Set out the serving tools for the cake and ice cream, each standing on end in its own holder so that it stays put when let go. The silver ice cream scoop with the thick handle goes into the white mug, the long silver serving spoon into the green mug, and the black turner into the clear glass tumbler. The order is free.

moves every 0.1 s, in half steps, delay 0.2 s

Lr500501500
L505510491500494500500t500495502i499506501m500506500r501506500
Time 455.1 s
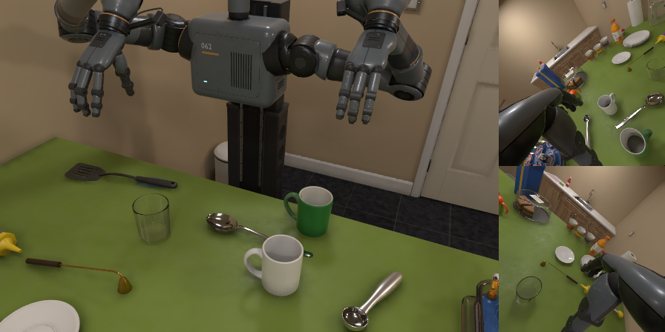C532 R423579448500600500458500409096t517487622i529606624m506607625r482607621e377559534 L547573432500600499541501591096t517513622i529394623m506393625r482393621e602585505

L511524478500486500500t500489502i499511501m500512500r501512500
L515542463500478500500i499511501m500512500r501512500
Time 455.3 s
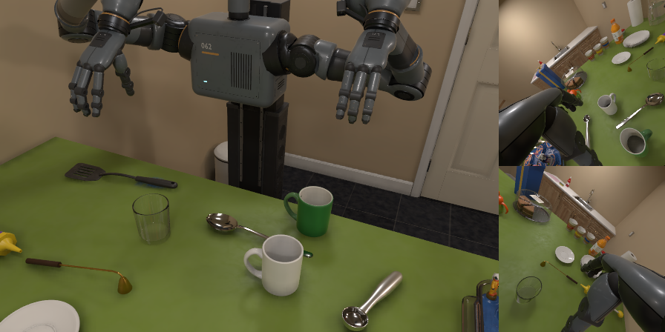C532 R423579448500600500458500409096t517487622i529606624m506607625r482607621e377559534 L547573432500600499541501591096t517512622i529394624m506393625r482394621e602585505

L522556448500470500500t500489500i499512500m500512500r501512500
L525564443500466500500t500490500i499512500m500512500r501512500
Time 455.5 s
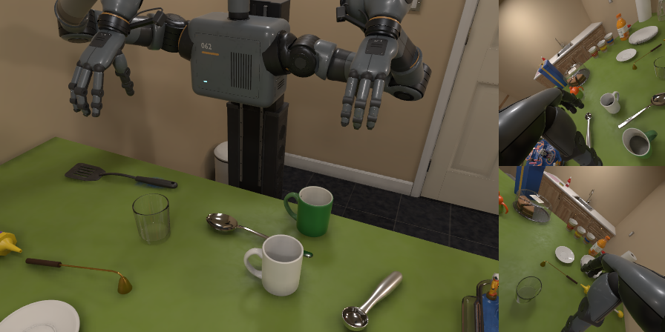C532 R423579448500600500458500409096t517487622i529606624m506607625r482607621e377559534 L549576429500600499535501594086t517505624i528403625m506402625r483402621e602586505

L525564443500464500500t500490500i499511500m500512500r501512500
L525564445500462500500t500489500i499511500m500512500r501512500
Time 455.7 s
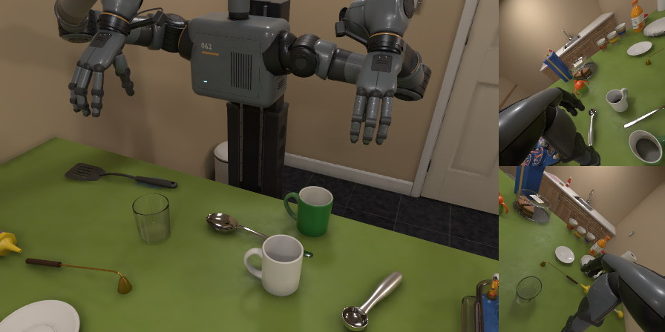C532 R423579448500600500458500409096t517487622i529606624m506607625r482607621e377559534 L551583423500600500523500597073t517499624i527410625m506409625r484410621e602586506

L522564446498462499500t500490500i500505500m500506500r500505500
L522564448498462499500t500491500i500505500m500505500r500505500
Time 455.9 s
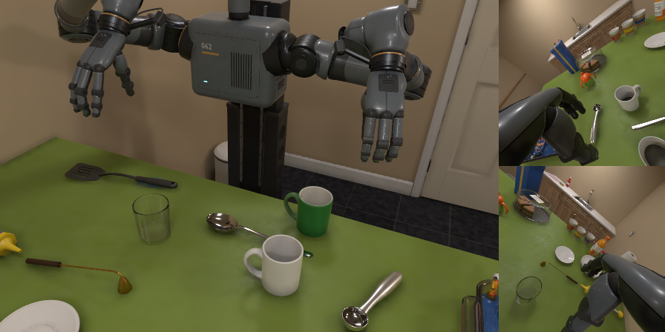C532 R423579448500600500458500409096t517487622i529606624m506607625r482607621e377559534 L554590417500600501510499600059t517493624i527417625m506417625r484418621e602586507

L521564452498464499500t500499500m500502500
L518562453498464499500t500489498i499510499m500506499e495468488
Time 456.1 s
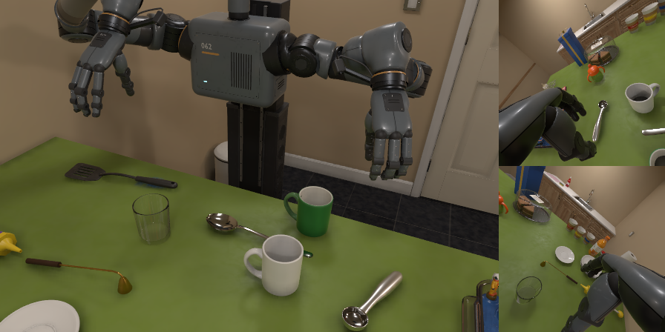C532 R423579448500600500458500409096t517487622i529606624m506607625r482607621e377559534 L558599410500600501492499600047t517485624i526422625m506422625r485422621e602584506

L518560455499462502500t500498500i500502500m500502500e492462483
L517558457499462502500t500491498i500505499m500503499r500501500e488462478
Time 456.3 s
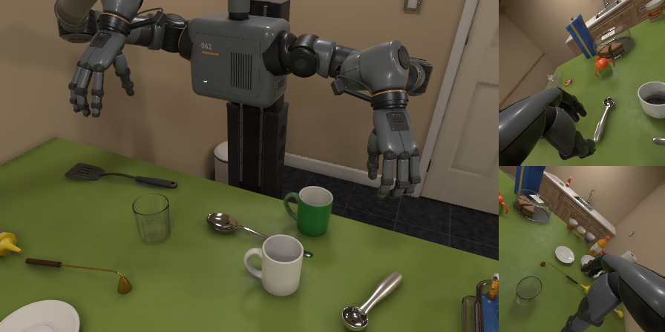C532 R423579448500600500458500409096t517487622i529606624m506607625r482607621e377559534 L559604407500600501483499598044t517484624i526424625m506423625r485424621e602583505

L516558459498462499500t500503500i500497500m500499500e482470470
L518560460498462499500e478498462
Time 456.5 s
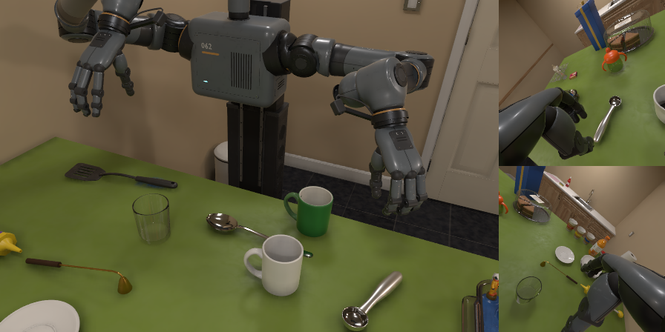C532 R423579448500600500458500409096t517487622i529606624m506607625r482607621e377559534 L561611402500600501469499595036t517479623i526428625m506426624r485424621e601578503

L520562460498462499500
L517572463498466499500
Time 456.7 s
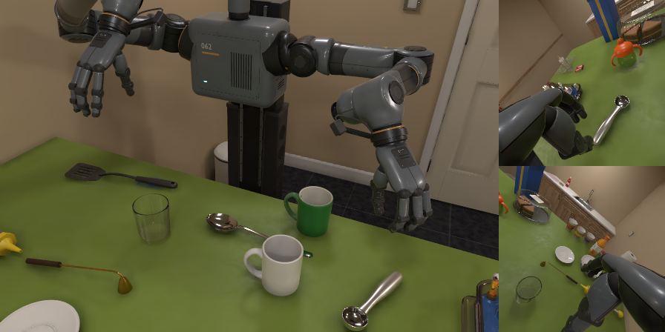C532 R423579448500600500458500409096t517487622i529606624m506607625r482607621e377559534 L563617398500600501456499590036t517479623i526427624m506426624r485425621e599575500

L513580470498470499500
L507574483500476500500
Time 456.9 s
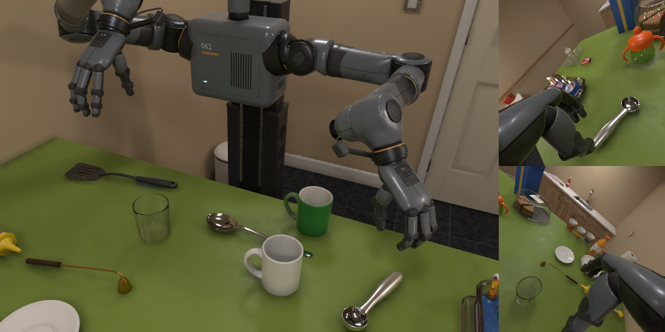C532 R423579448500600500458500409096t517487622i529606624m506607625r482607621e377559534 L565624394500600501444499583040t517481623i526426624m506425624r485425621e597578496

L502556494500486500500
L500532500498494499500
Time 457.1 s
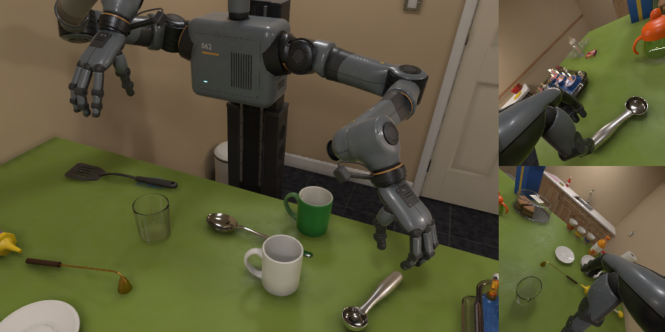C532 R423579448500600500458500409096t517487622i529606624m506607625r482607621e377559534 L567633391500600501436500577040t517482623i526426624m506425624r485425621e594585492

L499514502
hold
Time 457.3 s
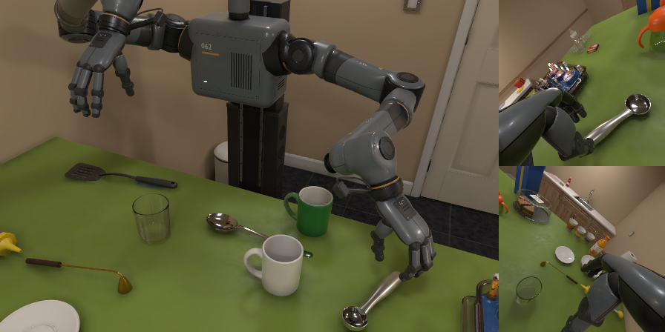C532 R423579448500600500458500409096t517487622i529606624m506607625r482607621e377559534 L567638390500600501433499574040t517482623i526426624m506425624r485425621e593589490

hold
L500502500
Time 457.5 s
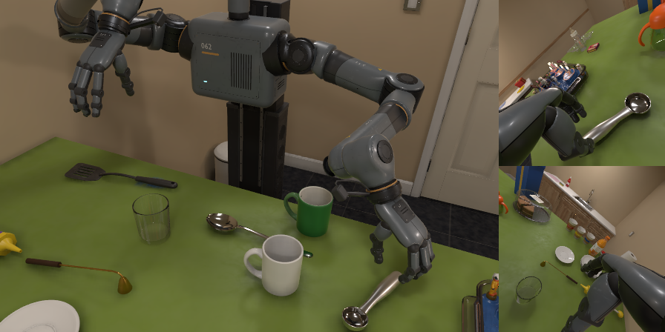C532 R423579448500600500458500409096t517487622i529606624m506607625r482607621e377559534 L567639390500600500432500574040t517482623i526426624m506425624r485425621e592590491

L500524500
L502546501
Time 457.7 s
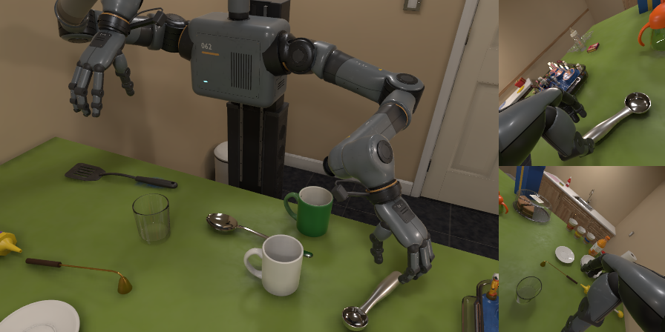C532 R423579448500600500458500409096t517487622i529606624m506607625r482607621e377559534 L567639390500600500432500574040t517482623i526426624m506425624r485425621e592590491

L502558501
L502558501
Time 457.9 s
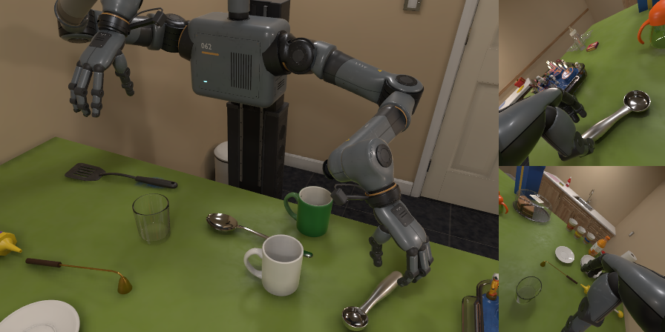C532 R423579448500600500458500409096t517487622i529606624m506607625r482607621e377559534 L567643390500600500433500574040t517482623i526426624m506425624r485425621e592591491

L499546502
L499530502
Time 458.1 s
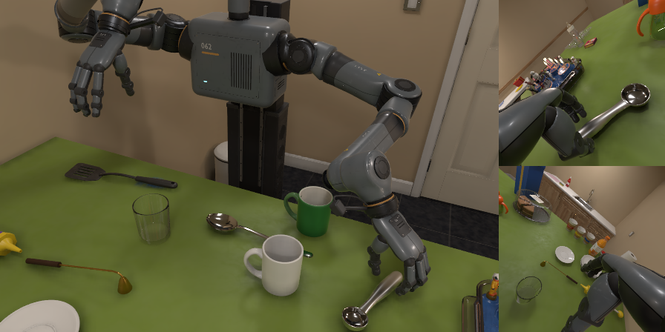C532 R423579448500600500458500409096t517487622i529606624m506607625r482607621e377559534 L567649390500600500433500574040t517482623i526426624m506425624r485425621e592594491

L499516502
L499516502i500499501
